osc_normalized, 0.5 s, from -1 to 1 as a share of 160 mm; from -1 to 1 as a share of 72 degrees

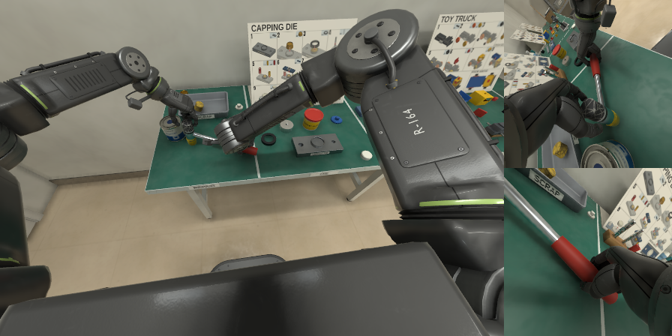R 514 -21 13, 0 0 -100, 93 -36 0, 0, tips 12 33 102, 20 47 104, 5 44 104, -9 36 47, -18 35 42. L 586 152 98, 7 12 -99, 2 99 12, 27, tips 13 -12 104, 13 -66 106, 6 -36 62, -8 -33 56, -18 -33 50. Base. Camera 125 -8 494, 54 -7 -84, -13 -99 0

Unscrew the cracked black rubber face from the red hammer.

[0.000, 0.000, 0.000, 0.000, 0.000, 0.000, 0.99, 0.000, 0.000, 0.000, 0.000, 0.000, 0.000, 0.000, 0.000, 0.000, 0.000, 0.000, 0.000, 0.000, 0.000, 0.000, 0.000, -0.007, 0.000, 0.000, 0.010, -0.092, 0.43, 0.000, -0.026, 0.000, 0.000, 0.024, 0.000, 0.000, 0.000, 0.000, 0.000, 0.000, 0.000, 0.000, 0.000, 0.000, 0.000, 0.000, 0.000]
